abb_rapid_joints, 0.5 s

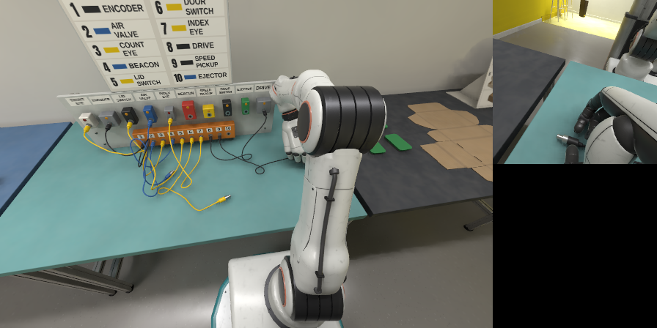R joints 7 22 94 -58 113 150, 514 -185 853, 14 -38 -91, -99 1 -15, 12, tips 24 42 155, 25 90 156, 9 62 105, -14 57 94, -30 55 85. Torso joints 346. Base. Head -8 49. Camera 19 145 1410, 65 -9 -75, -14 -99 0
MoveAbsJ [7.3,22.0,93.9,-57.6,112.6,150.1], vmax, fine, tool0;
g_MoveTo 12.3;
Set_thumb [24.5,42.4,154.8];
Set_index [24.9,90.4,156.2];
Set_middle [9.2,61.7,104.8];
Set_ring [-13.8,57.5,93.7];
Set_little [-29.8,55.2,84.7];
Set_torso [346.3];
Set_base [0.0,0.0,0.0];
Set_head [-7.8,48.6];

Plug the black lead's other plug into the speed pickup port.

MoveAbsJ [7.2,22.1,94.0,-57.4,112.3,150.4], vmax, fine, tool0;
g_MoveTo 12.5;
Set_thumb [24.0,42.6,154.5];
Set_index [24.9,90.1,156.2];
Set_middle [9.1,61.8,105.1];
Set_ring [-13.9,57.5,93.0];
Set_little [-29.5,55.1,84.7];
Set_base [0.1,0.0,0.0];
Set_head [-7.6,48.6];
